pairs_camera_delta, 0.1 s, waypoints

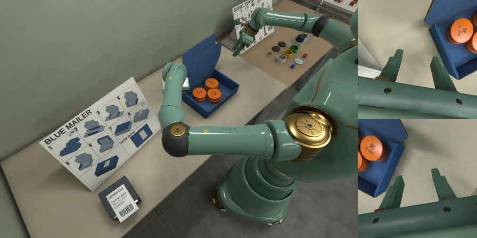R 312 -379 1095, -38 51 77, 13 -80 59, 50. L -14 -120 920, 0 20 98, 100 -10 2, 50. Base. Camera 868, 1 -55 -83

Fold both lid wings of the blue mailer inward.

R: position x=-16 y=-21 z=-2 rotation rx=-0.4 ry=-6.0 rz=-7.2 | L: position x=-16 y=-19 z=-2 rotation rx=+0.9 ry=+5.9 rz=+7.2 | base forward=+0 left=+0 turn_left=+0.0
